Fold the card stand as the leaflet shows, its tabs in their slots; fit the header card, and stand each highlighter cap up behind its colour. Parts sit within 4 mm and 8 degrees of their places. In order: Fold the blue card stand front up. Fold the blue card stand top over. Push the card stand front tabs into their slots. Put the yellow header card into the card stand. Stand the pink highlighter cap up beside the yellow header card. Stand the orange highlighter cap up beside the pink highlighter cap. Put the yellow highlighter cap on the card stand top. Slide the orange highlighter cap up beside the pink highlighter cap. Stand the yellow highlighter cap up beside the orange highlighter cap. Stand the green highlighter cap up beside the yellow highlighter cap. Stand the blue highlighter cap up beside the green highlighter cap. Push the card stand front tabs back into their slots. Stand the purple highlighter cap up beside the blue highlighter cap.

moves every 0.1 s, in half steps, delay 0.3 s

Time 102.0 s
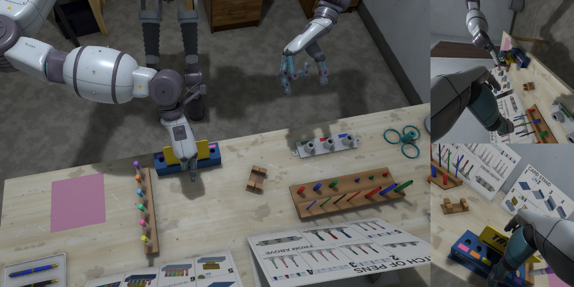C565 R477725340499600499523499403084t521486652i522626654m509554594e359657392 L563680377521565427596500527061t521498653i521386654m508446593e615671522

R500478500t500506501i499499500
R501454498t500509502i499495501
R501426498t500511501i500493501e496458499
R498418499t500511501i500493500e494450500
R494406498t500511500i500495499e493446502
R489406495500498500500t500511500i500496498e488448505
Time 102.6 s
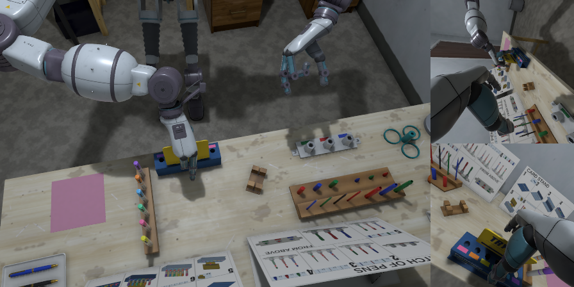C565 R477721340499600499523499403077t521491653i521622655m509554593e359655392 L563680376521565427596500527061t521498653i521386654m508446593e615671522

R475410485495484503500t500510500i500495499e472448511
R462420473486468506500t500510500i500493500
R452448457476446512500t500509500i500491500
R451478445467430513500t500509500i500490500
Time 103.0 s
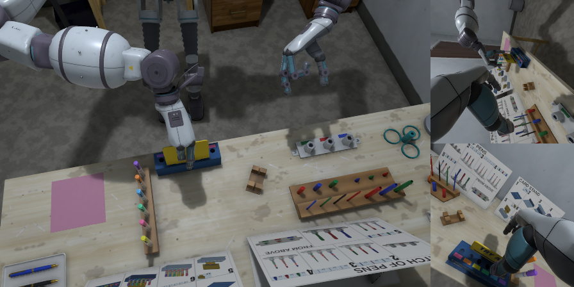C565 R476704339499600498523498403058t521505654i521612655m509554593e357645393 L563680377521564426596500527061t521498653i521386654m508446593e615671522

R449500438465420515500t500509500i500490500e424506532
R449504438465420515500t500508500i500490500e428498534
R456502444468428512500t500509500i501490500e441480531
R461504454472438511500t500509500i501489500e458484523
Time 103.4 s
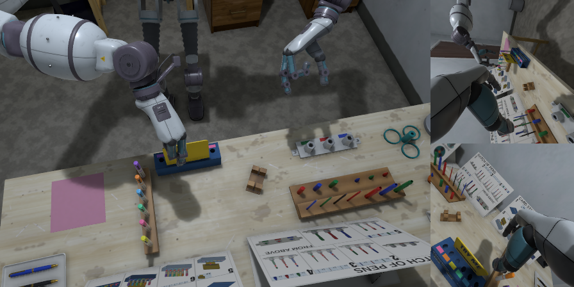C565 R468692331495598482554488417041t521517654i521602655m509554593e346640397 L563680377521564426596500527061t521498653i521386654m508446593e615671522

R466500457474444509500t500503500i501494500e470486518
R467506462477450508500t500503500i500495500
R469504462479456507500t500501499i500497499
R473508465481458507500t501507498i501492498m500500498
